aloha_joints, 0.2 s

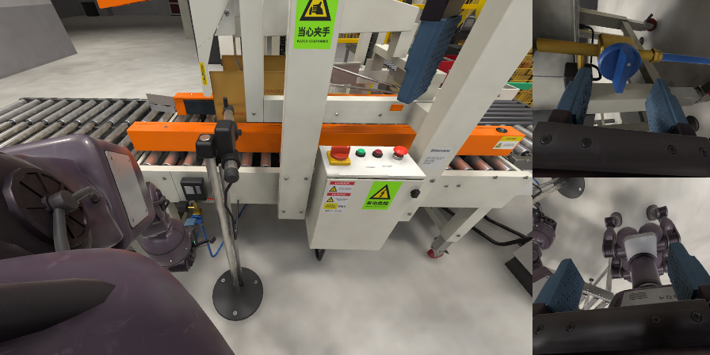R joints 130 34 -47 112 -70 115 -67, 508 54 1129, 0 0 -100, 0 -100 0, 94. L joints 48 54 -102 50 -20 -74 91, 454 667 424, 64 74 -22, -12 -19 -97, 62. Torso joints 89. Camera 303 61 1182, 52 54 -66, 72 -69 0
[0.837, 0.950, -1.784, 0.871, -0.356, -1.294, 1.588, 0.66, 2.266, 0.594, -0.819, 1.949, -1.227, 2.009, -1.174, 1.00, 0.089]

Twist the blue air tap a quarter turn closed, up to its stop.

[0.854, 1.034, -1.817, 1.094, -0.344, -1.433, 1.561, 1.00, 2.269, 0.593, -0.818, 1.950, -1.225, 2.010, -1.172, 1.00, 0.088]
